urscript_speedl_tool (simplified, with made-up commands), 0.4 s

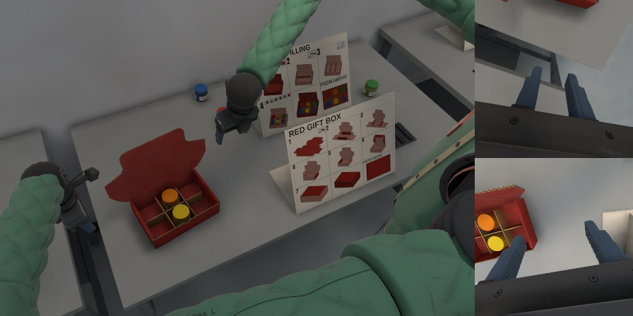R 14 818 710, -12 98 17, 85 1 53, 79. L -354 859 439, 11 99 8, 57 0 -82, 32. Base. Camera 1076, 3 80 61, 100 -4 0

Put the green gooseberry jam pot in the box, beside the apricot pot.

right: speedl(in_tool([0.013, 0.206, -0.070, -0.01, 0.01, 0.05]), a=5)
right: rq_move(71)
left: speedl(in_tool([0.001, 0.000, 0.000, 0.00, 0.00, 0.00]), a=5)
left: rq_move(180)
set_base([0.000, 0.000, 0.000])
